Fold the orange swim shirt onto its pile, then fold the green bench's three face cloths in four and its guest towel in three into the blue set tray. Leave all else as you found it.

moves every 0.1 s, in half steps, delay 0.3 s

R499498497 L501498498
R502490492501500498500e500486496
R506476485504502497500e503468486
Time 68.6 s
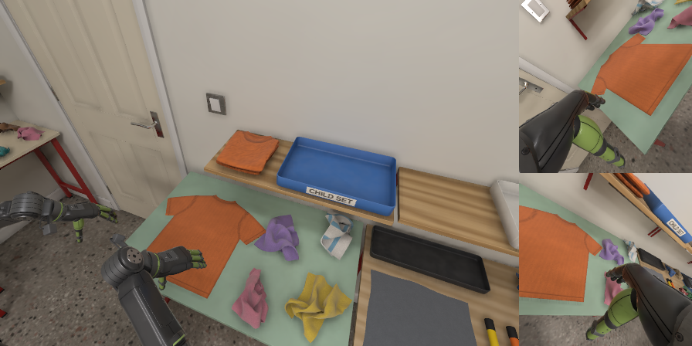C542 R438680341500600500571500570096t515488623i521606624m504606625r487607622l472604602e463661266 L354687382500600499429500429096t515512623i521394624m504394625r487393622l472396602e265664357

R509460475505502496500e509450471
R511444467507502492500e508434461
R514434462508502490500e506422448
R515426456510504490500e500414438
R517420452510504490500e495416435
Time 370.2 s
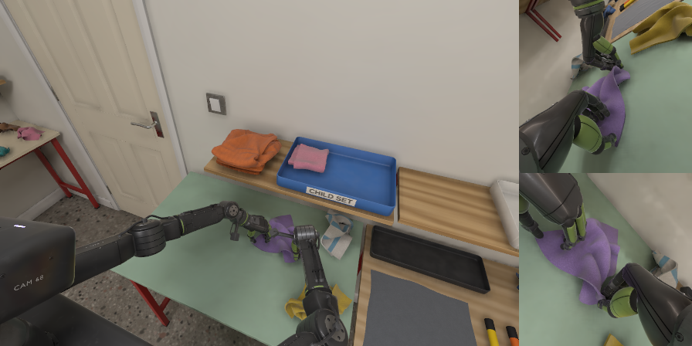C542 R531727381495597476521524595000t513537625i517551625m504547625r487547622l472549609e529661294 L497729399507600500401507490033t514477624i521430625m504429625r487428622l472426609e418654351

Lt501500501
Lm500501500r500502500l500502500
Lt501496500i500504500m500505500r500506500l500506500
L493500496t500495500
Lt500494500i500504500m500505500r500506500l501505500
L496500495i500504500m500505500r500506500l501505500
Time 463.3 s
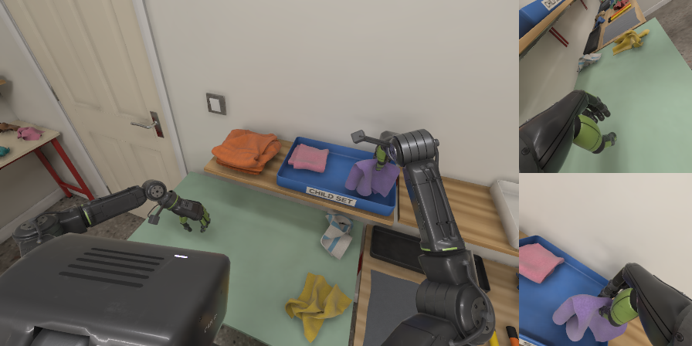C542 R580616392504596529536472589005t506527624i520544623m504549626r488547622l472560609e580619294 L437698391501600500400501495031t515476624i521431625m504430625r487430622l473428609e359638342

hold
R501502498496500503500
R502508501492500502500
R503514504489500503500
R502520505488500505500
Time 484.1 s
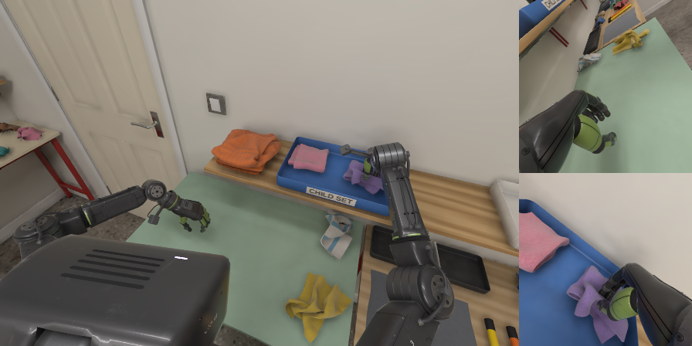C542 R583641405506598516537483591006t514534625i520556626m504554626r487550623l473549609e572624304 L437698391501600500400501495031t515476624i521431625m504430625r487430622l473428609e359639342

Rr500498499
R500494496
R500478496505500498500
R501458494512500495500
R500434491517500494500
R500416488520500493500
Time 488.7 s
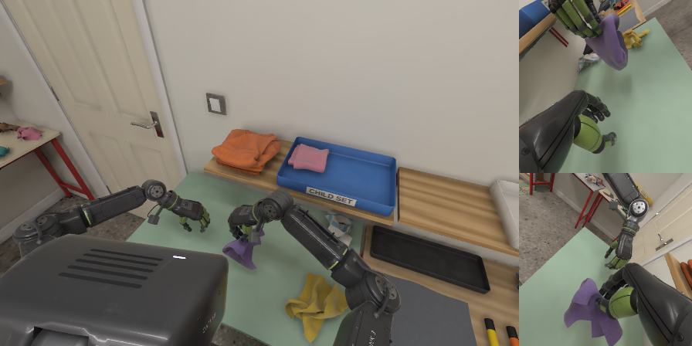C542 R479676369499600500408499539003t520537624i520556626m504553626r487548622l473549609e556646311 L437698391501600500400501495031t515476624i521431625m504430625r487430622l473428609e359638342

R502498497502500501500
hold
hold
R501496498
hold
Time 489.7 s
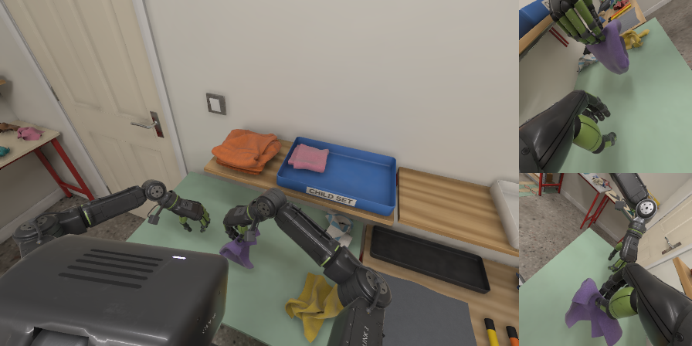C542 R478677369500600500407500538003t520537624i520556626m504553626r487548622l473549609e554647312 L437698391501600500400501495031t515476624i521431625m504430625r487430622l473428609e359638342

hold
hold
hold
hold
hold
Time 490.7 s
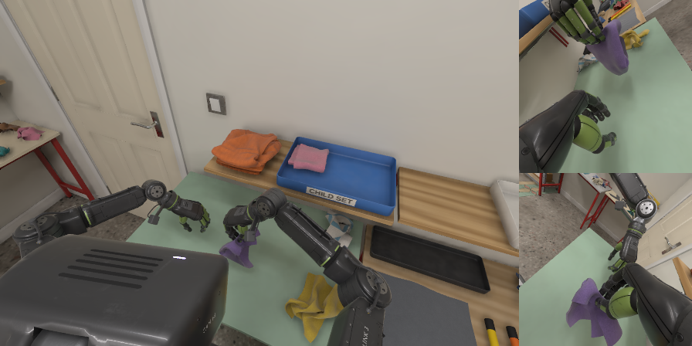C542 R478677369500600500407500538003t520537624i520556626m504553626r487548622l473549609e554647312 L437698391501600500400501495031t515476624i521431625m504430625r487430622l473428609e359638342

hold
hold
hold
hold
hold
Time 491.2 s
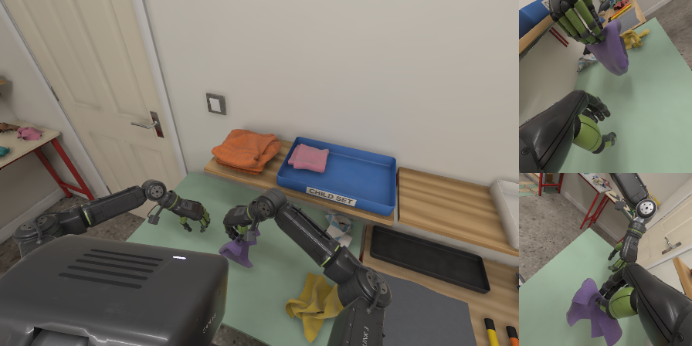C542 R478677369500600500407500538003t520537624i520556626m504553626r487548622l473549609e554647312 L437698391501600500400501495031t515476624i521431625m504430625r487430622l473428609e359638342

hold
hold
hold
hold
hold
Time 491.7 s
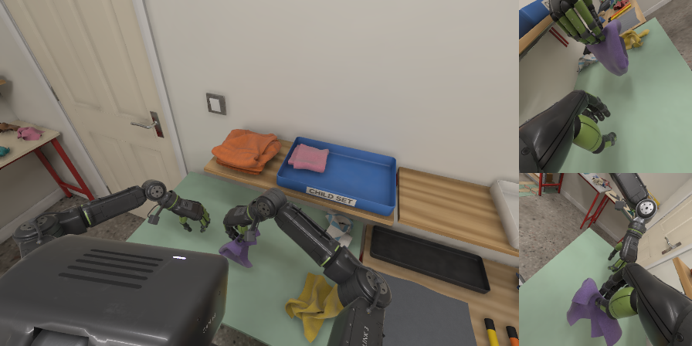C542 R478677369500600500407500538003t520537624i520556626m504553626r487548622l473549609e554647312 L437698391501600500400501495031t515476624i521431625m504430625r487430622l473428609e359638342

hold
R503498495500506500500 L498498492502494501500
R505500491502512501500 L495500488502488501500
R505500487502520501500 L491500483500484500500
R504500484503526502500 L488500480500480500500
R507500483503530504500e522500485 L487502479500478500500
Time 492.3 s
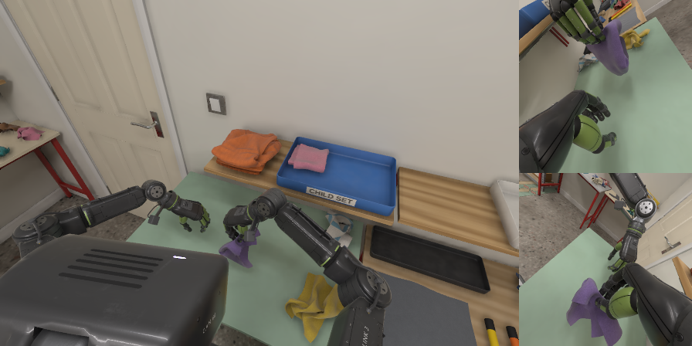C542 R478677369500600500409500541003t520537624i520556626m504553626r487548622l473549609e555647311 L436698391501600500400501492031t515476624i521431625m504430625r487430622l473428609e357638341

R507502483503532504500e520504484 L487504479500476500500
R507502483503534504500 L487502479500476500500
R506504481503536504500 L487502479499478502500
R508502482503536502500 L487502479501478503500
R508502482503534502500 L488502480502478501500
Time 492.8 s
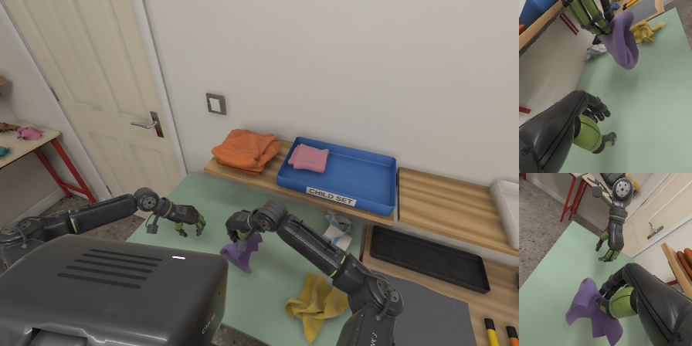C542 R479678365497600503425496566003t518537624i521557626m504554626r487548622l473549609e561649307 L432699386501600500404501471031t515476624i521431625m504430625r487430622l473428609e351634335

R508500482503534504500 L489502482500482500500
R507502483503536504500 L492500486500486500500
R506506485505536503500
R503510486506534501500
R505510487506534501500
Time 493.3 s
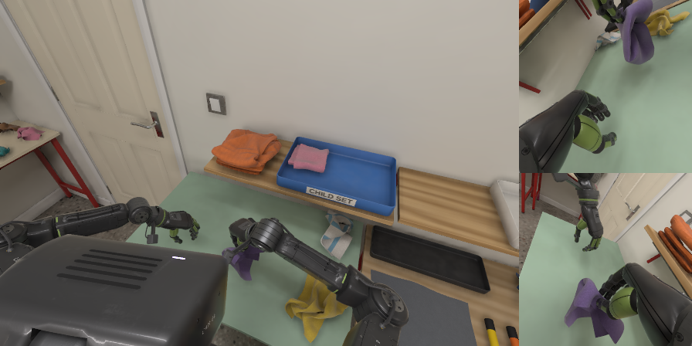C542 R481679361496600507451492587003t517537624i521556626m504554627r487548622l473549609e562653304 L429700381500600500411500454031t515476624i521431625m504430625r487430622l473428609e348631330

R505510487506534501500m500490495 L501498498
R505510487506536501500e479516504
R504510489506536501500r500499500
R506510490507534499500
R506512490507534499500
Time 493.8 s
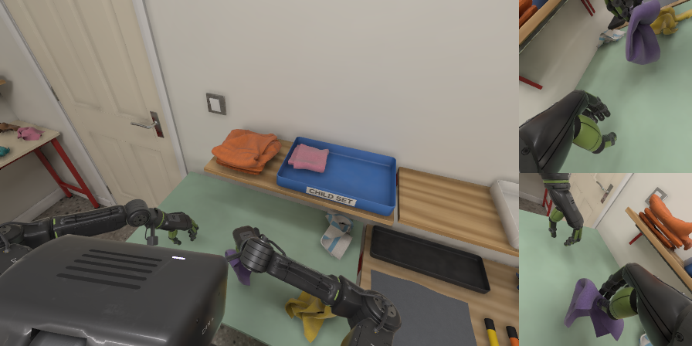C542 R482682358498599514481486597003t515537624i521556626m503555627r487548622l473549609e558659303 L429700381500600500411500454031t515476624i521431625m504430625r487430622l473428609e347631330

R505512487504534500500
R504512489504534500500
R508524498507530499500
R513536510507524499500
R517548519505520498500e493516492
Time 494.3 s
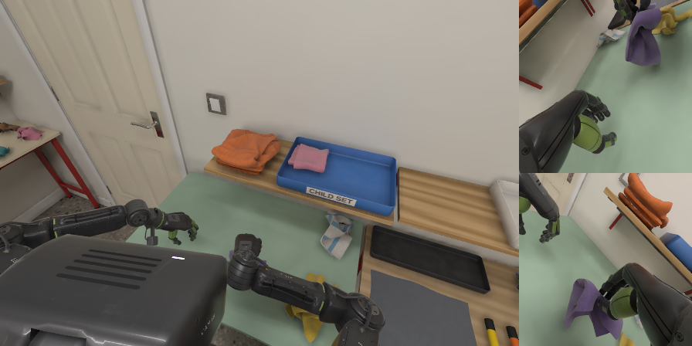C542 R484685356502598519510481598003t514537624i521556626m503555627r487548622l473549609e551665304 L429700381500600500411500454031t515476624i521431625m504430625r487430622l473428609e347631330

R519552527505516498500e498512492
R523552533502510501500e503510490
R527550538497504501500
R528548541
R528548541497502501500
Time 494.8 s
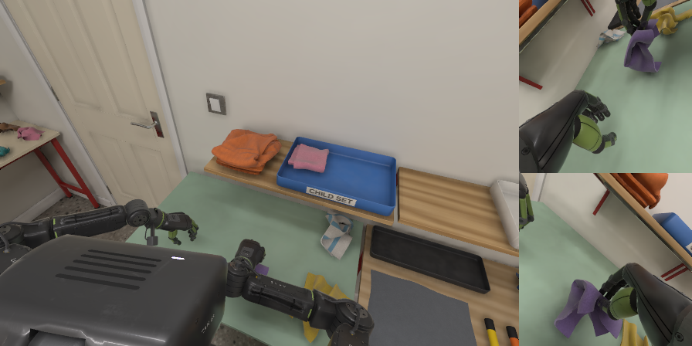C542 R488698362507597522529476593003t513537624i521556626m503555627r487548622l473549609e549669302 L429700381500600500411500454031t515476624i521431625m504430625r487430622l473428609e347631330

R529546539496502503500
R529546539496500503500
R528544541496500503500
R528544541495500502500e497496505
R527540538495500502500e495494509
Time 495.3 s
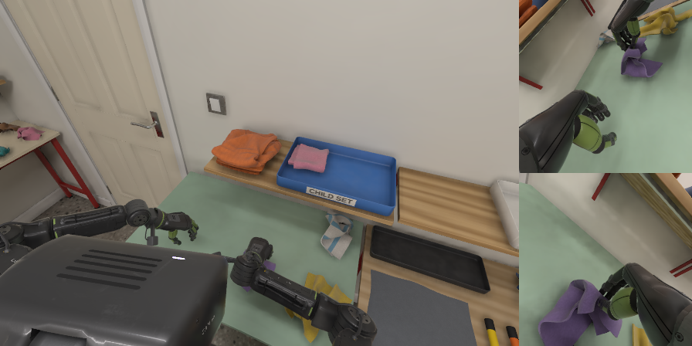C542 R496712373506598518531481593003t513537624i521556626m503555627r487548622l473549609e551671300 L429700381500600500411500454031t515476624i521431625m504430625r487430622l473428609e347631330

R524534534496500503500e493496508
R519528524
R514520517499500502500
R508510507
hold
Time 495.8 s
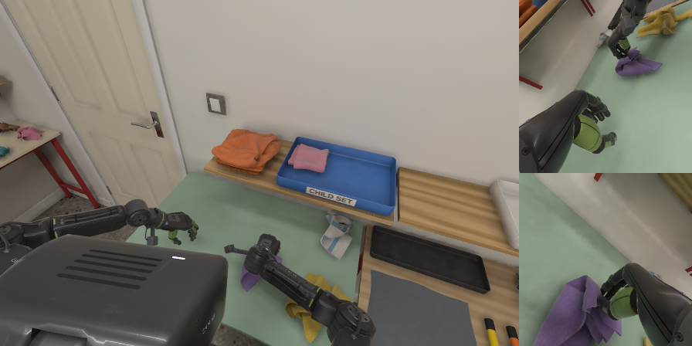C542 R502722383505599514531485594003t513537624i521556626m503555627r487548622l473549609e549670301 L429700381500600500411500454031t515476624i521431625m504430625r487430622l473428609e347631330

hold
hold
hold
L504498497
hold
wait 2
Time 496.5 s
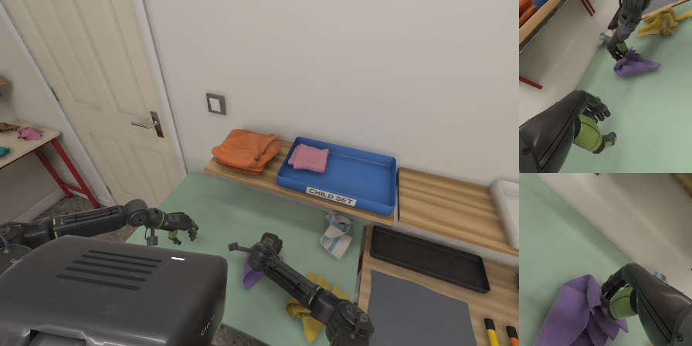C542 R503724384504599513531486594003t514537624i521556626m503555627r487548622l473549609e549670301 L429700381500600500411500454031t515476624i521431625m504430625r487430622l473428609e348631330

R501498498t504520492i499488495m502493496r500502500l499502500
R501496498t502506497i500500498m501503498r500511501l498510501
R501494498t502490500i500512500m501509498r500519501l499522501
R502492497500502500500t501484501i500514500m500514499r500519500l501521500
R502490497t501482501i500515500m500515499r501511499l501512499
Rt500486500i500508499m500509500r501508499l501507499
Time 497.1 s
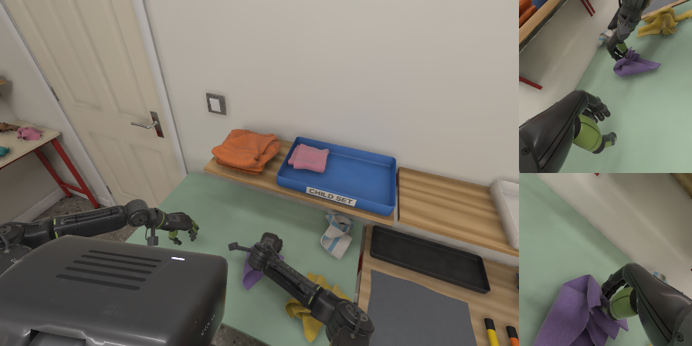C542 R503724385504599513531486594008t514536623i521560625m504559625r487558623l471560610e549670301 L429700381500600500411500454031t515476624i521431625m504430625r487430622l473428609e348631330

R501494498t500490500i500503500
Ri500499500
hold
Rt501499500
R500496496t501501500
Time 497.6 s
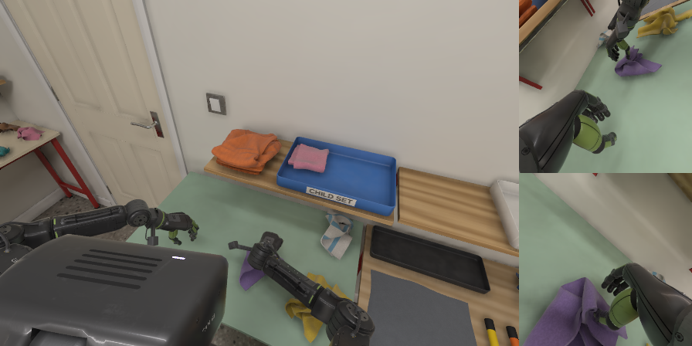C542 R503722385504599513532486594042t515516624i521572625m504573625r488573622l472575609e549669302 L429700381500600500411500454031t515476624i521431625m504430625r487430622l473428609e347631330

R503484495498496499500t501502500
R506470494497494501500t500503500
R507452492496490503500t500504500
R510444490495488502500
R521452482493480501500e543466497
R532468475490472501500
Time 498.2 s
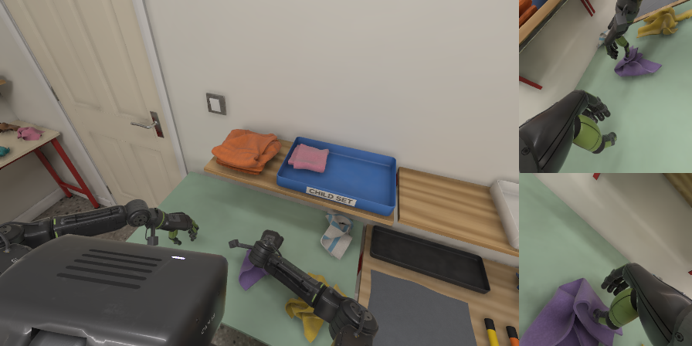C542 R504717384503599511527488595039t516519624i521572625m504573625r488573622l472575609e552667302 L429700381500600500411500454031t515476624i521431625m504430625r487430622l473428609e347631330

R541478468488470500500t499501500
R541480468488470500500
R533482473492474502500
R523486479494480503500
R514492487
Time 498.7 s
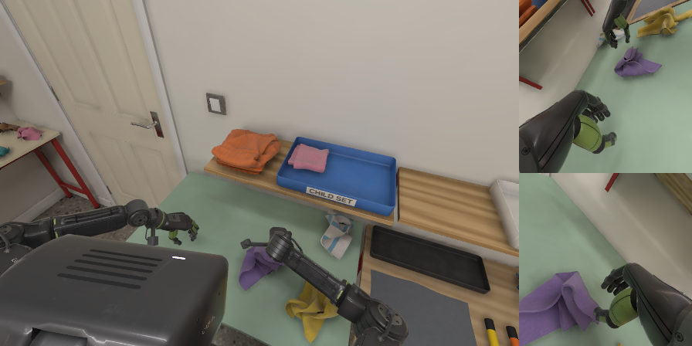C542 R513708376501600502502498600036t515521624i521572625m504573625r488573622l472575609e566659297 L429700381500600500411500454031t515476624i521431625m504430625r487430622l473428609e347631330

R505494496
R501498498500500500500
hold
R502498497500498500500
R505498496502494501500
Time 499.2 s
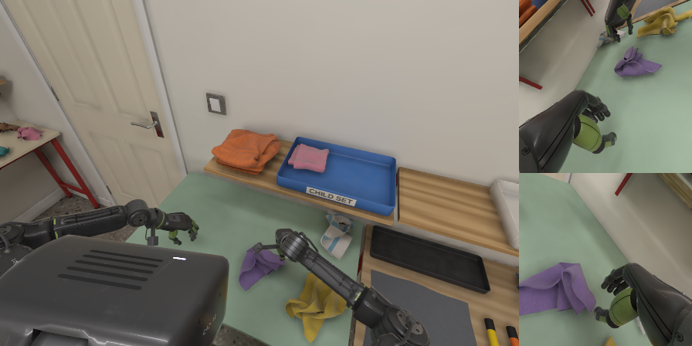C542 R515706374500600500495500600036t515521624i521572625m504573625r488573622l472575609e570657294 L429700381500600500411500454031t515476624i521431625m504430625r487430622l473428609e347631330

R507500495506490501500
R512504491510486503500
R516504488512480507500
R518506489514474508500
R518506487517472507500
R518506487518472508500
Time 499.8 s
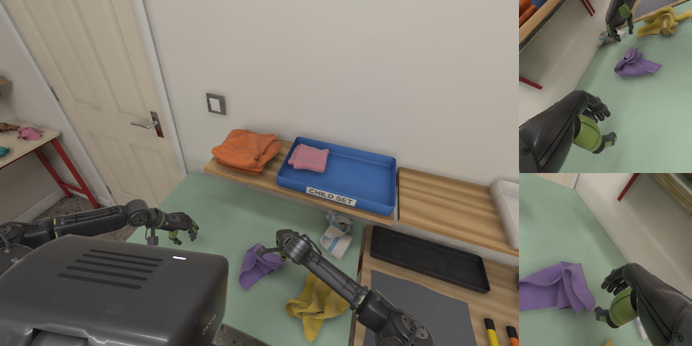C542 R517707373498600505486495599036t515521624i521572625m504573625r488573622l472575609e574657289 L429700381500600500411500454031t515476624i521431625m504430625r487430622l473428609e347631330

R518506487517470510500e527484467
R519508486516470509500e527472476
R518506487516472509500
R516504488514476508500
R515504490512478507500
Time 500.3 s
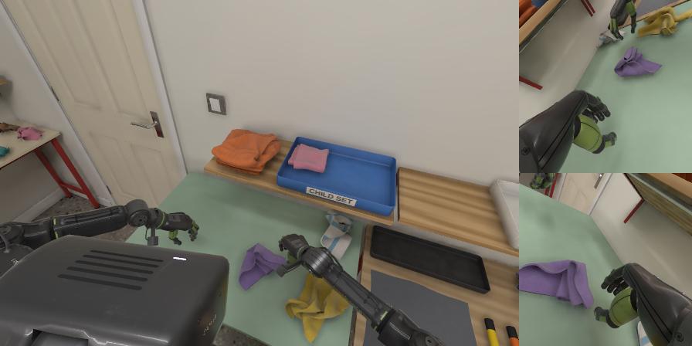C542 R521709371487597519459477588036t515521624i521572625m504573625r488573622l472575609e581653279 L429700381500600500411500454031t515476624i521431625m504430625r487430622l473428609e347631330

R514504492511482504500e511470501
R515504494511484504500e504498493
R511504492509482505500e497530480
R511502492510482506500e493548471
R506506494512480507500e483566470
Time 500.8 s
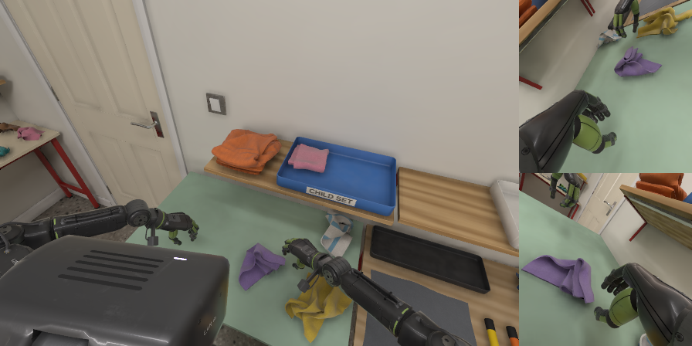C542 R525711369477593527445465575036t515521624i521572625m504573625r488573622l472575609e585647278 L429700381500600500411500454031t515476624i521431625m504430625r487430622l473428609e347631330

R501516498514478512500e467580477
R497524501515474515500e457578490
R496528503515474518500e453566506
R493528505515476518500
R489528508515478515500
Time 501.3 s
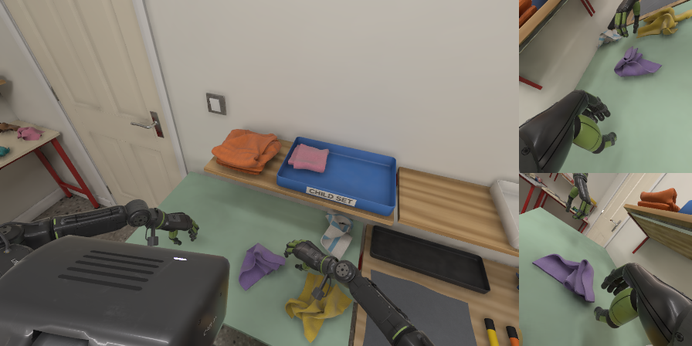C542 R526714369465589531436454561036t515521624i521572625m504573625r488573622l472575609e579664272 L429700381500600500411500454031t515476624i521431625m504430625r487430622l473428609e347631330

R481524510510484510500
R473520512504492505500
R472516514
R477512512
R486506508
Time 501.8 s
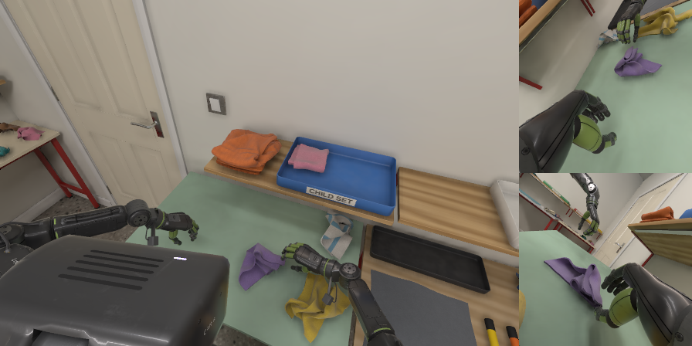C542 R522721371448579533433439543036t515521624i521572625m504573625r488573622l472575609e567674278 L429700381500600500411500454031t515476624i521431625m504430625r487430622l473428609e347631330

hold
hold
hold
hold
R496498503502500501500
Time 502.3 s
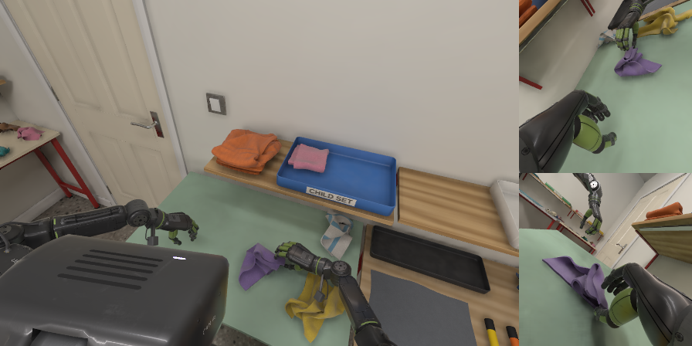C542 R518724374448579532433439542036t515521624i521572625m504573625r488573622l472575609e564675281 L429700381500600500411500454031t515476624i521431625m504430625r487430622l473428609e347631330

R493496505
R494496503
hold
hold
hold
Rt500504500i500496500m500495500r500495500l500495500
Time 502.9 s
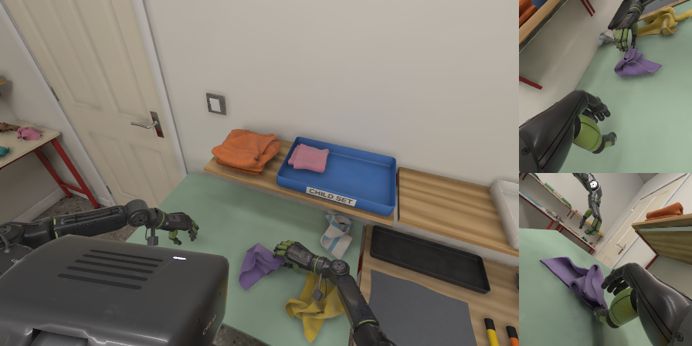C542 R516723375448579533433439542036t515521624i521572625m504573625r488573622l472575609e563676282 L429700381500600500411500454031t515476624i521431625m504430625r487430622l473428609e347631330

hold
Rt500504500i500496500m500495500r500495500l500495500
Rt500504500i500496500m500495500r500494500l500495500
Ri500496500m500495500r500495500l500495500
Rt500503500i500496500m500495500r500494500l500494500
Rt500504500i500496500m500495500r500494500l501494500
Rt500504500i500496500m500495500r500494500l501494500
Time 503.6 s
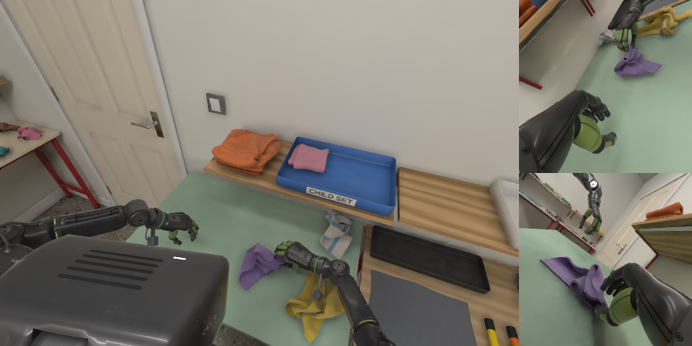C542 R516723375448579533433439542024t515527624i521566625m504566625r488565622l472568609e563676282 L429700381500600500411500454031t515476624i521431625m504430625r487430622l473428609e347631330

R501498498t500504500i500495500m500495500r500494500l500494500
Rt500504500i500495500m500495500r500494500l500494500
Rt500504500i500495500m500495500r500494500l500494500
Rt500504500i500495500m500495500r500494500l500494500
Rt500504500i500495500m500495500r500494499l500494500
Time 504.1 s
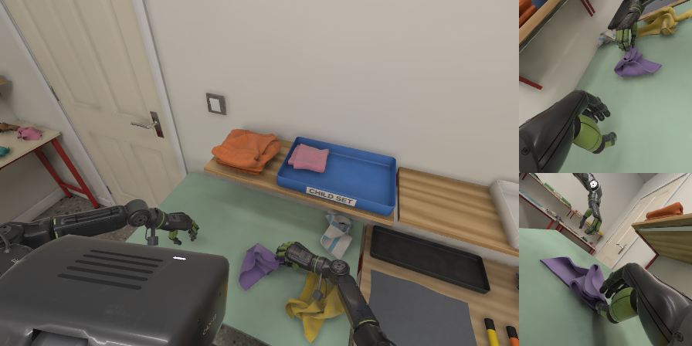C542 R516724375448579533433439542012t515532624i521560625m504558625r488556622l472558609e563676282 L429700381500600500411500454031t515476624i521431625m504430625r487430622l473428609e347631330

Rt500505500i500494500m500495500l500495500
Rt500505500i500494500m500494500
Rt500507499i500493498r500499500
Rt500508499i500493498
Rt501510497i500494498m501496498
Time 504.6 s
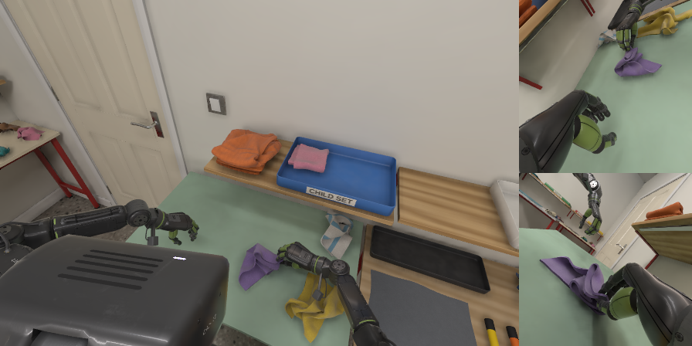C542 R516723375448579533433439542001t515535625i521553627m504551626r488548621l472549610e563676282 L429700381500600500411500454031t515476624i521431625m504430625r487430622l473428609e347631330

Rt502518494i499491497m501494497
Rt502525491i498486495m501492496
Rt502526490i498486494
hold
hold
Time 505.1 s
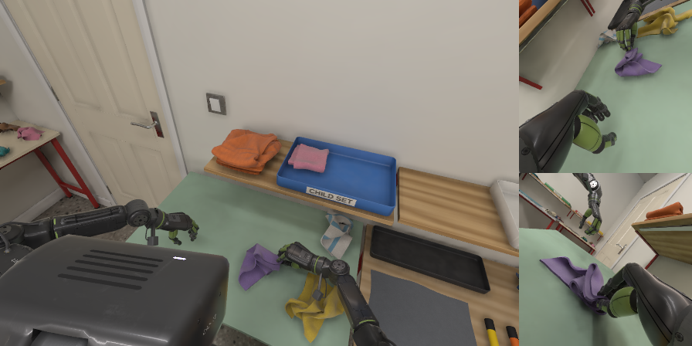C542 R516723375448579533433439542000t515536625i522551626m504549627r488547621l472549610e563676282 L429700381500600500411500454031t515476624i521431625m504430625r487430622l473428609e347631330

R504488497497498496500 L518500489500496500500t500501500i500499500m500499500r500499500l500498500
R504476497494498490500 L536504481500494500500
R505464498491498483500 L555508471500494500500r500499500l500499500
R505458496488496480500 L567510466502492501500
R505454496487496479500e538440519 L571510464502490501500
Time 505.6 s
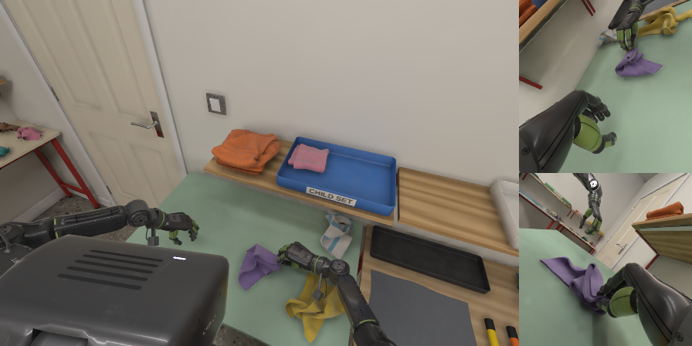C542 R517721375451581531431442543000t515537625i523550626m504549627r488547621l472549610e565673282 L433701379500600500413500452032t515477624i521430625m504430625r487429622l473427609e348633331

R505452496487496479500 L572510462500490500500
R506452494489494478500 L572512462500490500500
R505452491489494478500m501492496 L572512462500492500500
R505450491488496477500 L573510463500492500500
R504450493488496477500 L571510464500490500500e558548532
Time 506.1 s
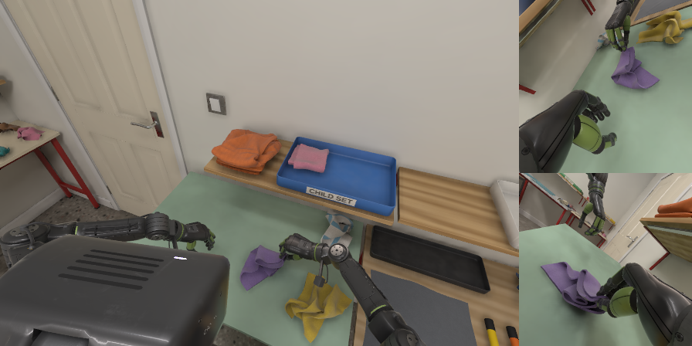C542 R518711374465591520421459546000t515537625i523550626m504549626r488547621l472549610e574659286 L449704371500600500416500445033t515477624i521430625m504430625r487429622l473427609e357643339

R503458495490496481500 L559510469500492500500e552538527
R501470494493496487500 L542506478503494499500
R500484496497498494500 L521502487
L507500492500500500500
R499496497
